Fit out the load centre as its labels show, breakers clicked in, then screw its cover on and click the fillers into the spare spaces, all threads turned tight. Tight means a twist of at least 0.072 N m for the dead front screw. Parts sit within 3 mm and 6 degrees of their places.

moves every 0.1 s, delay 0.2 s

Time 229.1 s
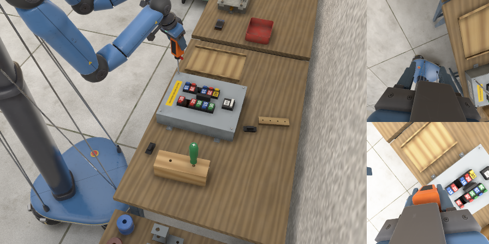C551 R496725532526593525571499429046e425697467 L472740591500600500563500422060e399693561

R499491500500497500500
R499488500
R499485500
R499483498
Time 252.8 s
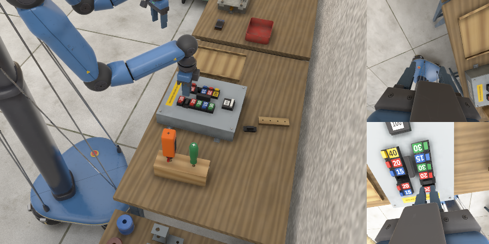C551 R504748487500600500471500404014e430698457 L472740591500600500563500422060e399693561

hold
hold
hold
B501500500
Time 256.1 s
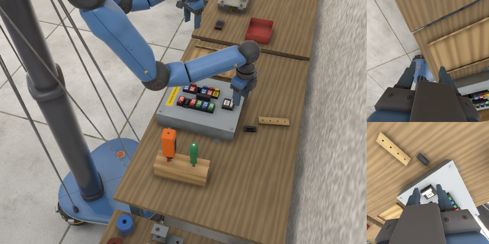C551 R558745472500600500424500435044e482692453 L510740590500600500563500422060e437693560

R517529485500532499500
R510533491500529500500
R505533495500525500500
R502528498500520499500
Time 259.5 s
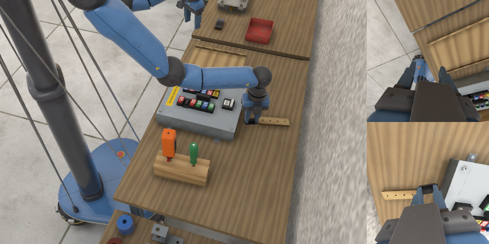C551 R566760467501600500401501488027e487690453 L510740590500600500563500422060e437693560

R470470523500476501500
R465479527500475501500
R462487529500475501500
R460493530500475500500
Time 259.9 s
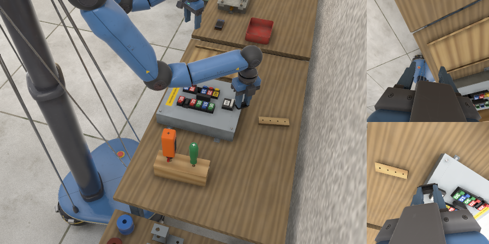C551 R553746476500600500411500454027e476695455 L510740590500600500563500422060e437693560

R460497531500475500500
R460500531500475501500
R460502530500476501500
R461504529500478501500
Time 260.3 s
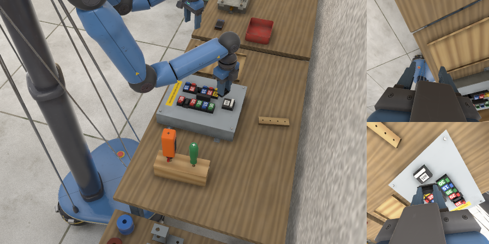C551 R535745490500600499435500424027e464699456 L510740590500600500563500422060e437693560

R464505528501480501500
R470509524501483500500
R477512518500487500500
R486513510500491501500
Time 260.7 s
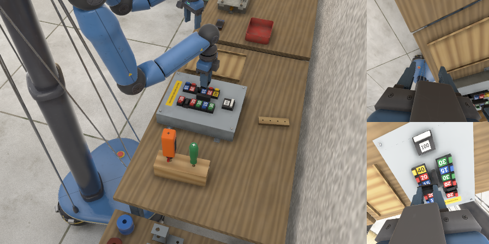C551 R520747502500600500461500408027e456701455 L510740590500600500563500422060e437693560

R494512504501495500500
R498507502501498500500
hold
R500500500
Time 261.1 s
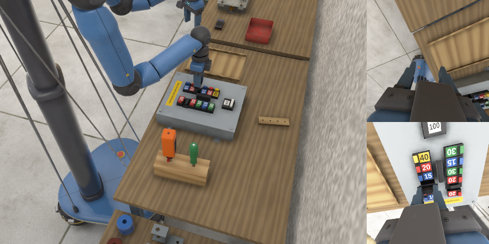C551 R516752505500600500470500405027e454701454 L510740590500600500563500422060e437693560

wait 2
R500502499
R501505499499500500500
R501507499
R500507500
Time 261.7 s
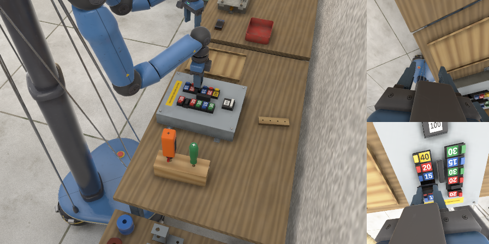C551 R516753504500600500470500405027e454701455 L510740590500600500563500422060e437693560

R500508500
R500509500
R500508500
R500507500
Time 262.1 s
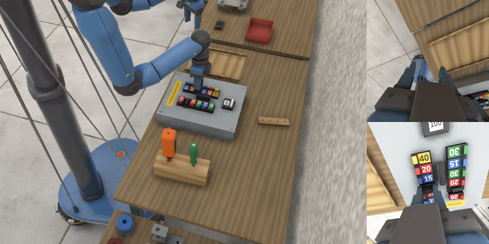C551 R516757504500600499470499405027e454701455 L510740590500600500563500422060e437693560

R500506500
R500505500
R499503500
R499502500
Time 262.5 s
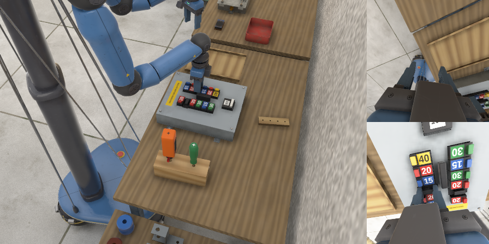C551 R516760504500600499470499405027e454701455 L510740590500600500563500422060e437693560

hold
hold
R499502500500500500510
R499502500500500500508
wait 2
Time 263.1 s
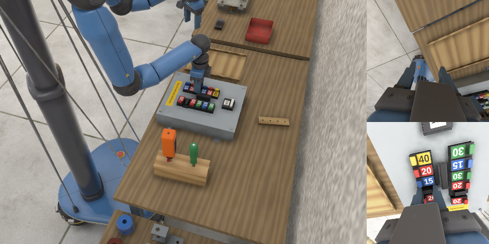C551 R516760504500600500470500405027e454701454 L510740590500600500563500422060e437693560

hold
hold
R500499500
R500494500
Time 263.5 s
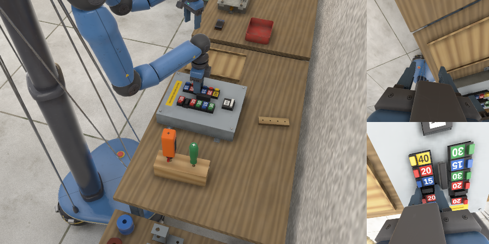C551 R516760504500600500470500405035e454701454 L510740590500600500563500422060e437693560

R500492500500500500479
hold
hold
hold
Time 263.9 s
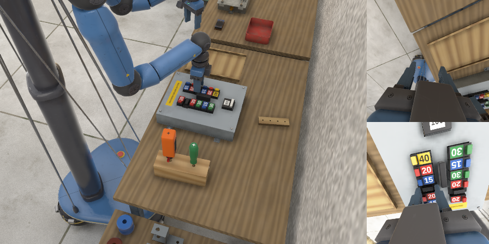C551 R516758504500600500470500405035e454701454 L510740590500600500563500423060e437693560

hold
hold
hold
hold
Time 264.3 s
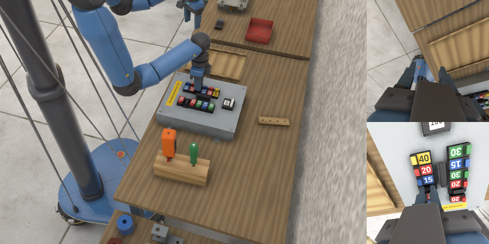C551 R516758504500600500470500405014e454701454 L510740590500600500563500422060e437693560

R500501500
R500504500
R500507500
R500509500
R500512500
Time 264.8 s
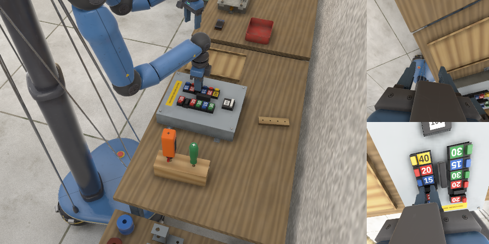C551 R516759504500600500470500405014e454701454 L510740590500600500563500422060e437693560

R500515500
R500517500
hold
hold
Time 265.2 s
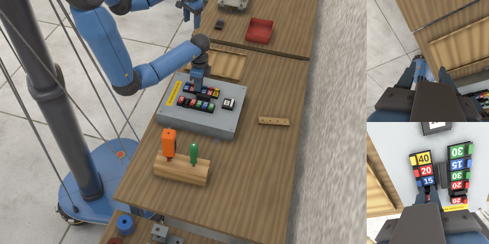C551 R516759504501600500470500405014e454701455 L509739589500600500563500422060e437693559

hold
hold
R500508500
R500498500
R500491500
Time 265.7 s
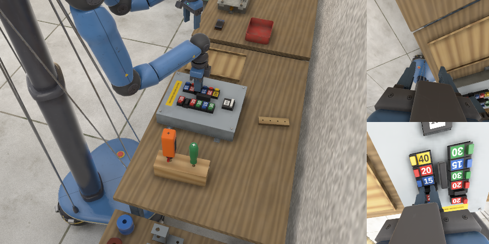C551 R516759504501600500470500405014e454701455 L509739589500600500563500422060e437693560

R501485501500500500540
R502480502500500500540
R504475504500500500540
R506469505500500500540
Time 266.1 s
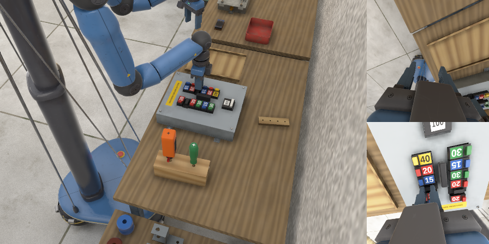C551 R517755505500600499470499405014e455701455 L511740590500600500563500423060e437693560

R507465506500500500540
R507466505500500500534
R506471504
R506480505
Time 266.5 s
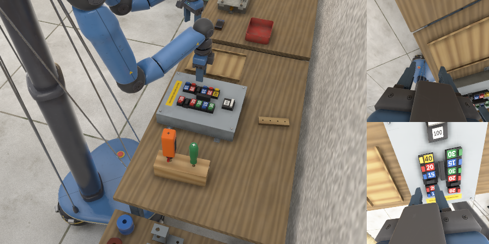C551 R519741507500600500470500405048e459700459 L510740590500600500563500422060e437693560

R505489505
R503495503
hold
hold
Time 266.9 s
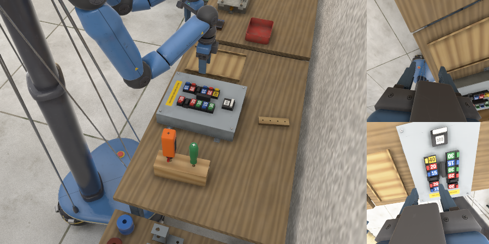C551 R522733509500600500470500405054e462698462 L510740590500600500563500422060e437693560

hold
hold
hold
hold
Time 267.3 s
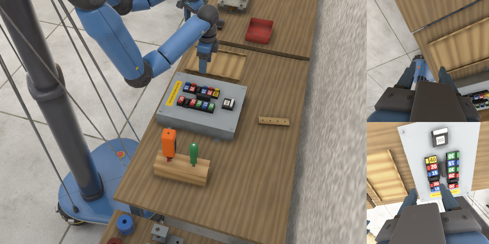C551 R522733509500600499470499405060e462698462 L510740590500600500563500422060e437693560

hold
hold
hold
hold
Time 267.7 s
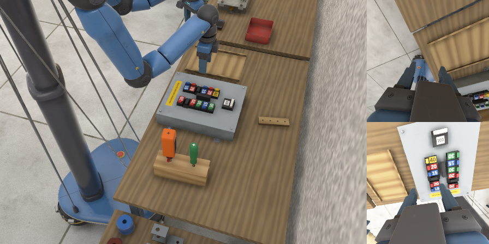C551 R522733509500600499470499405060e462698462 L510740590500600500563500422060e437693560

hold
hold
hold
hold
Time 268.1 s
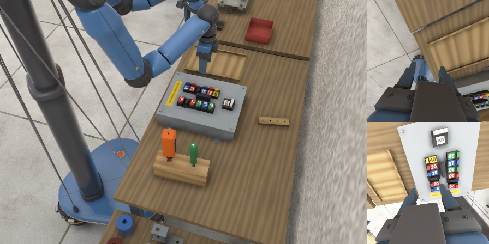C551 R522733509500600499470499405060e462698462 L510740590500600500563500422060e437693560

done
